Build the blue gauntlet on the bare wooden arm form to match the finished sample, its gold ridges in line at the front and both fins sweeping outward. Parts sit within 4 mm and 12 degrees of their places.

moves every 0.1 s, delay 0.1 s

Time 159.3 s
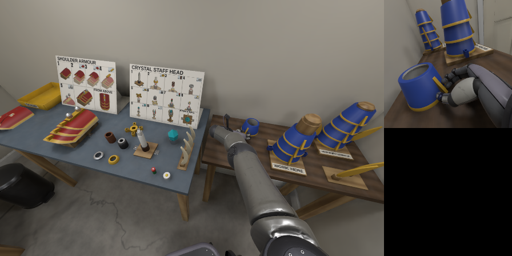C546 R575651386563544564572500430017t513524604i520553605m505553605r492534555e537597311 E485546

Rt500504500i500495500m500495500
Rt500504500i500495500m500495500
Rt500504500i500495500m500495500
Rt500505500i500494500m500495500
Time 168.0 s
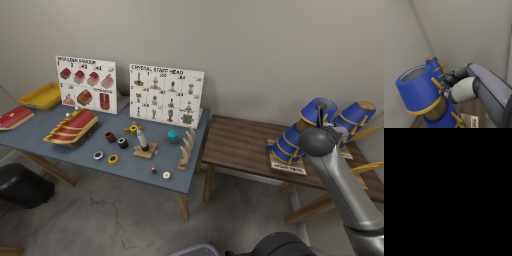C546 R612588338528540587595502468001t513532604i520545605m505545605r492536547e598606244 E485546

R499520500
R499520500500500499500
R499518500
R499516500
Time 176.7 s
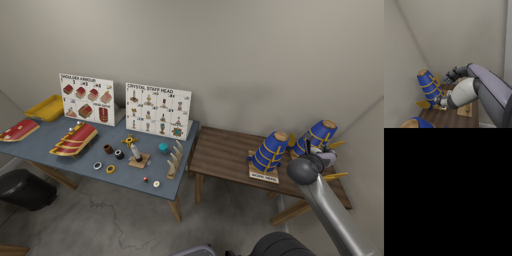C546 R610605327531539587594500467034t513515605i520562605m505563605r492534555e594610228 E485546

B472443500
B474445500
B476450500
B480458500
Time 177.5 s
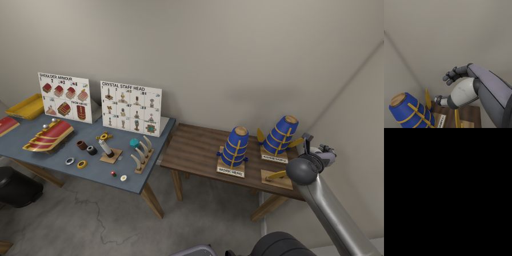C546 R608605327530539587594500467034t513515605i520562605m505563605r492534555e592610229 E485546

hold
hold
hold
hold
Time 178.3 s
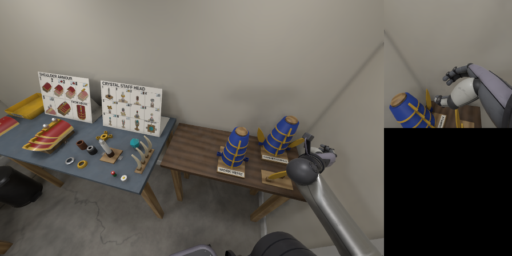C546 R609605327531540586594500466034t513515605i520562605m505563605r492534555e593610229 E485546

R498500501495508508500
R497501502494510510500
R496502502493512512500
R496503502493513514500
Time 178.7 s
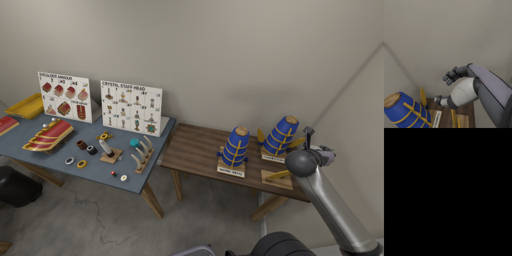C546 R609606328535549580589508456034t513515605i520562605m505563605r492534555e596609237 E485546

R496504502492514515500
R497505502492514515500e512476529
R497506502492514514500e520449523
R497507502491515514500e521437520
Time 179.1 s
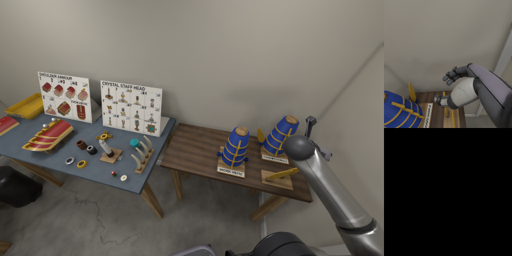C546 R609608328538562569578519440034t513515605i520562605m505563605r492534555e600601247 E485546

R495509502491515515500e514443521
R495510503491515516500e507457522
R495511503492514516500e502469520
R496512503492514515500
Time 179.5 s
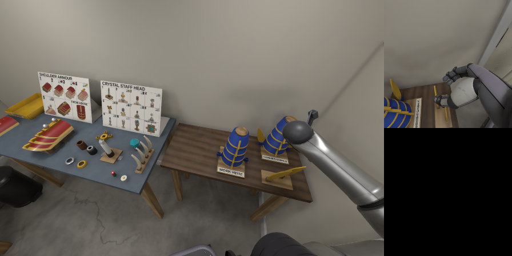C546 R608611328537574557564524427034t513515605i520562605m505563605r492534555e603586252 E485546

R496512502492514515500
R496514502492514515500
R497514502492514515500
R497515503492514515500
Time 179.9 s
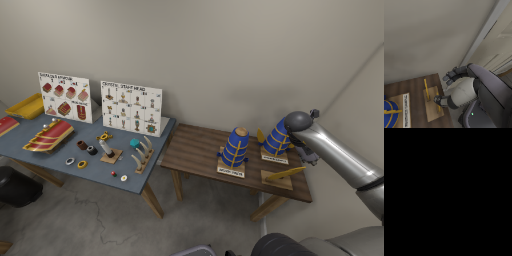C546 R606618329530586541543526414034t513515605i520562605m505563605r492534555e602580261 E485546

R497515503492514515500
R497515502492514515500
R498515502492514515500
R498516502492514515500
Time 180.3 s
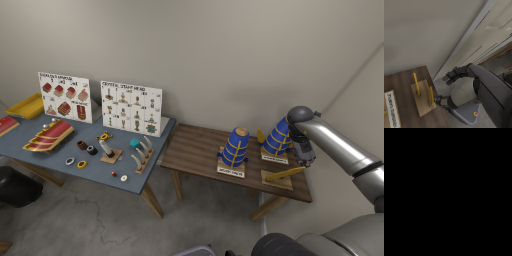C546 R605624329519594528523524405034t513515605i520562605m505563605r492534555e601577267 E485546

R498518502492514515500e493495518
R498521502492514515500
R497523502492514515500
R497525502492514514500
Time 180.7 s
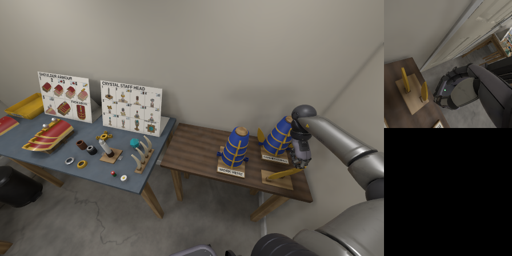C546 R605631330505599516502516401034t513515605i520562605m505563605r492534555e598574273 E485546

R497526502492514514500
R498526502493513513500
R499524502494512512500
R499521501496510510500
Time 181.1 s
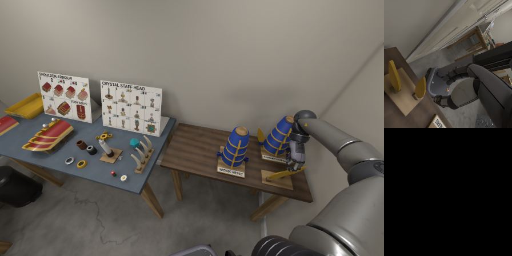C546 R604640330491599507484505401034t513515605i520562605m505563605r492534555e593573282 E485546

R499516501497508507500
R498511500498505505500
R498506500499503503500
Re498508502
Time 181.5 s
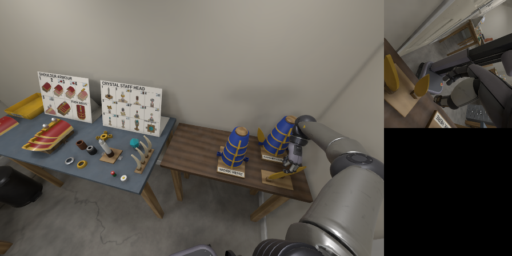C546 R603645330484599505476501403034t513515605i520562605m505563605r492534555e590576287 E485546

Re500507500
Re500506499
Re500505500
Re500505500
Re500505500
R499500499
R498504498
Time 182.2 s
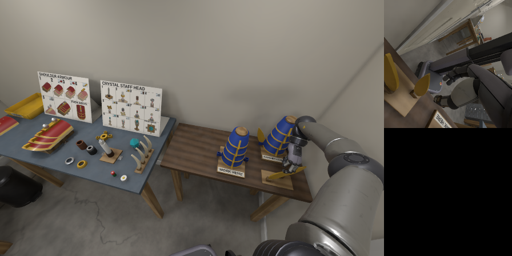C546 R603645330483598505476501403034t513515605i520562605m505563605r492534555e590576287 E485546

R498510497499500500500
R498516497
R498521498499500500500
R498525498
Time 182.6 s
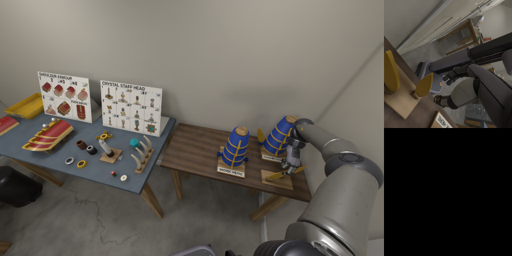C546 R603650330483598504476500403034t513515605i520562605m505563605r492534555e589578289 E485546

R498527498
R498525499
R498522500
R499517500
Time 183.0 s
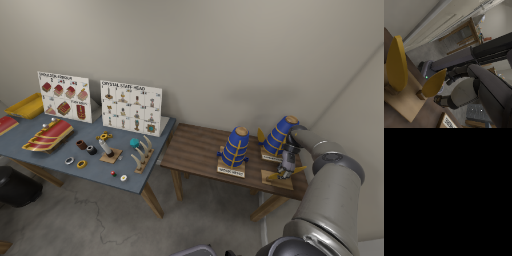C546 R602660330483598504476499403034t513515605i520562605m505563605r492534555e585583292 E485546

R499512499
R499506499
R499502499
hold
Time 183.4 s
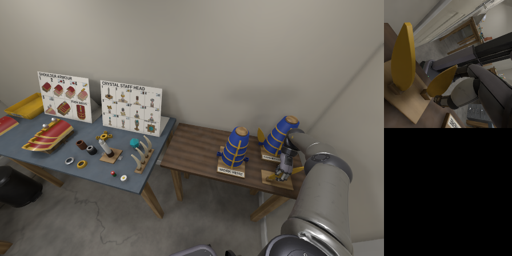C546 R602663330483598504476500403034t513515605i520562605m505563605r492534555e584586293 E485546

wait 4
R500498498
hold
hold
R499499499
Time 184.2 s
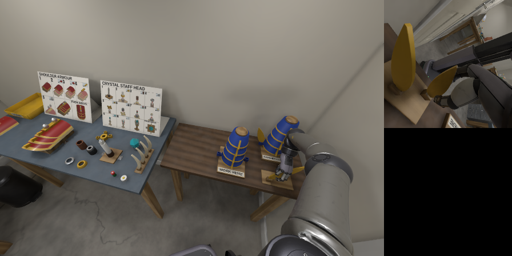C546 R602663329483598504476500403034t513515605i520562605m505563605r492534555e584585293 E485546

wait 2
Rt500506500i500495500m500495500
hold
Ri500495500m500495500
Rt500505500i500495500m500495500
Rt500505500i500495500m500495500
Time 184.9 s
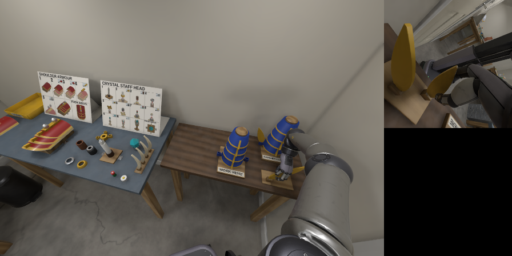C546 R602663329483598504476500403024t513521605i520557605m505557605r492534555e584585293 E485546

Ri500495500m500495500
Rt500504500i500495500m500495500
Rt500505500i500495500m500495500
Rt500505500i500495500m500494500
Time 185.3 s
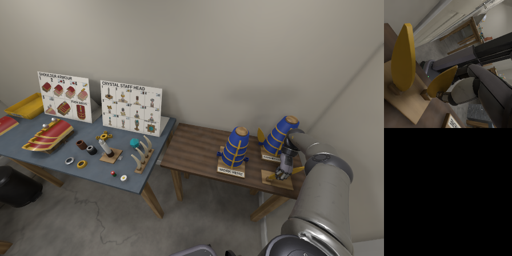C546 R602663329483598504476500403013t513526605i520551605m505551606r492534555e584585293 E485546

Rt500505500i500495500m500494500
Rt500505500i500495500m500494500
Rt500505500i500494500m500495500
Rt500509497i499496499m499496498
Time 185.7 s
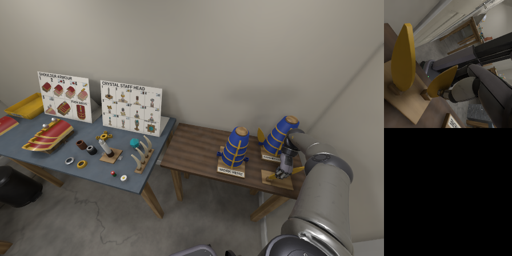C546 R602663329483598504476500403003t513530605i521546606m506546606r492534555e584585293 E485546

Rt503525488i497489495m499489493r500500498
Rt506538475i495483489m498482487
Rt506540473i495480488m498480486r500500497
Rt506540473i494479488m497479486
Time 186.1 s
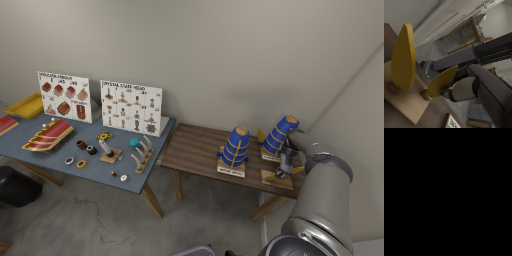C546 R602663329483598504476500403000t513533604i520545605m506545605r492534554e584585293 E485546

Rt506539474r500500498
R499498499m498479486r500500498
R499496499r500500498
R499492499
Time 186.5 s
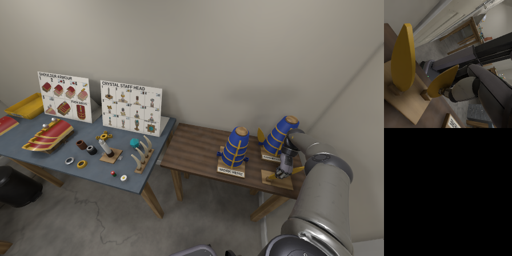C546 R602663329483598504476499403000t513533604i520545605m505545605r492534551e584585293 E485546

R499489500r500500498
R499487500
R500486500
R500485499r500501498
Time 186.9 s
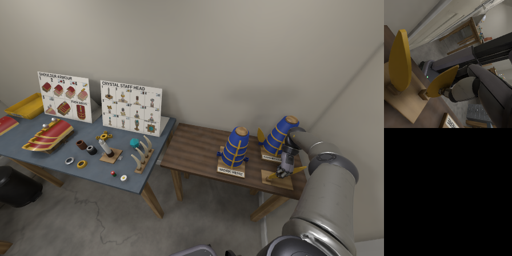C546 R602659330483598504476500403000t513533604i520545605m505545605r492534549e586582291 E485546

R499485499
R499486499
R499488499
R499490499r500501499
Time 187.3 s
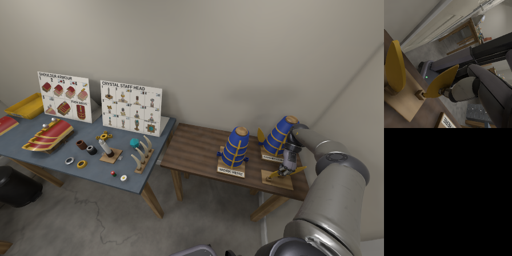C546 R603655329483598504476500403000t513533604i520545605m505545605r492535547e588580290 E485546

R499492499
hold
R499497499
hold
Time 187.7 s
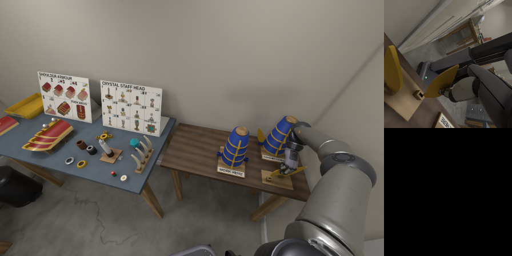C546 R603653329483598504476500403000t513533604i520545605m505545605r492536547e588579289 E485546

hold
hold
R499496499500497500500
R498494499500493500500
R498491499500488500500
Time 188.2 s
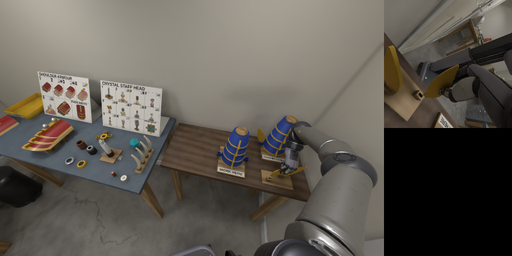C546 R603652329483598503479499402000t513533604i520545605m505545605r492536547e589578289 E485546

R498489499500484500500
R498488498500481500500
R498488498500478500500
R498490498500477500500
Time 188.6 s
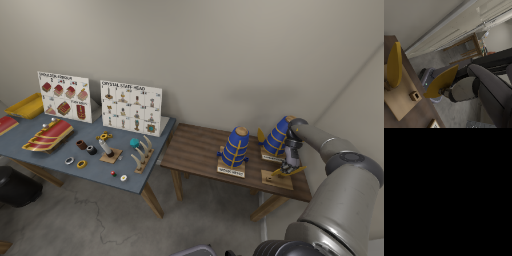C546 R602648329482598500500500400000t513533604i520545605m505545605r492536547e590576287 E485546

R498492498500477500500
R497494498501477500500
R498495498501477500500
R497496499501477500500
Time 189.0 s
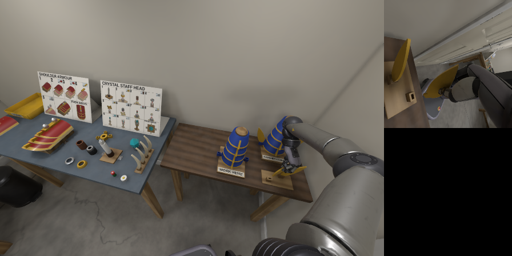C546 R602646328483598495528500404000t513533604i520545605m505545605r492536547e592574285 E485546

R498496499500477500500
R497497498500477500500
R497497498500477499500
R497497498501477499500
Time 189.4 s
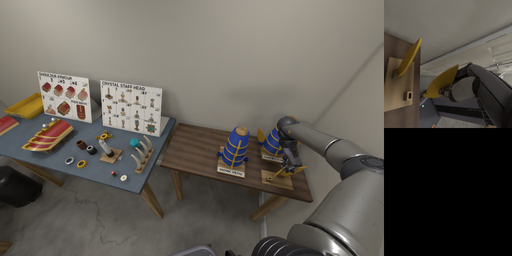C546 R601645328485598491554500416000t513533604i520545605m505545605r492536547e593573282 E485546

R497497498501477500500
R496497498501477500500
R496497497500477500500
R495497498500477499500
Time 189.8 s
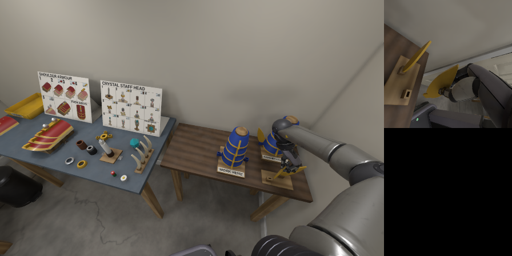C546 R600644327488599488575501434000t513533604i520545605m505545605r492536547e596573278 E485546

R494497497500477499500
R493498498501477500500
R493498497501477500500
R493498498501477500500
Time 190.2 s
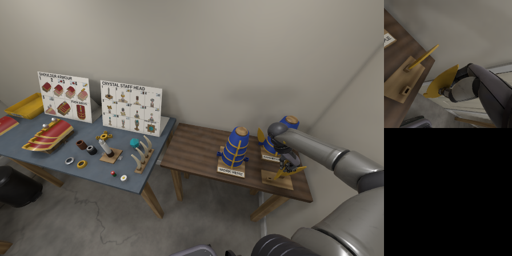C546 R599644327492599486591501458000t513533604i520545605m505545605r492536547e598575274 E485546

R492498498501477499500
R491498498500477499500
R490498497500477499500
R489499497500477500500
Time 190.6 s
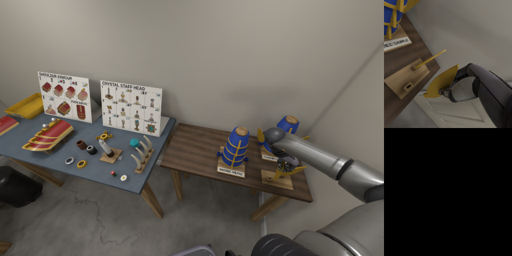C546 R596643326497599485599500485000t513533604i520545605m505545605r492536547e600577269 E485546

R488499498501477500500
R486500498501477500500
R483500498501477500500
R478500499501477499500
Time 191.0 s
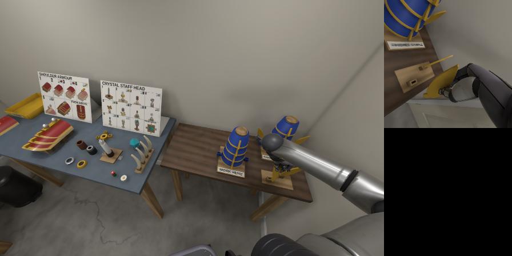C546 R592643326502599486599500513000t513533604i520545605m505545605r492536547e602580264 E485546

R474501499501477499500t508539474
R471501500501477499500
R468502500500477500500
R466501502500477500500
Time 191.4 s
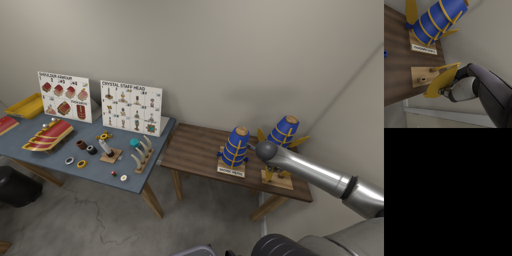C546 R582644326507599488592499540000t513533604i520545605m505544605r492536547e602581262 E485546

R464501503500477500500
R462501506501478500500
R459501508501478500500
R455500510501479499500
